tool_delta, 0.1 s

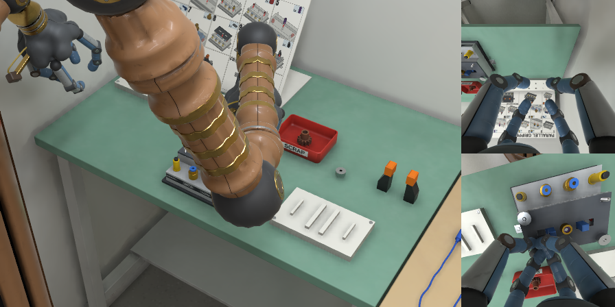R 46 1023 1176, -3 100 0, 3 0 100, 4, tips 0 -17 177, 10 -6 175, 14 7 173, 2 10 169. L -335 881 1280, 26 88 39, -94 33 -13, 50, tips 0 35 179, 35 0 179, 0 -35 179, -34 0 179. Base. Camera 1102, 0 66 75, 100 0 0

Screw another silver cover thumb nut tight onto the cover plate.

R487500500499498539496t500519488i476506482m486479484r513490489 L501499500500500500499t500500499i500500500m500500500r500500500 B500500500
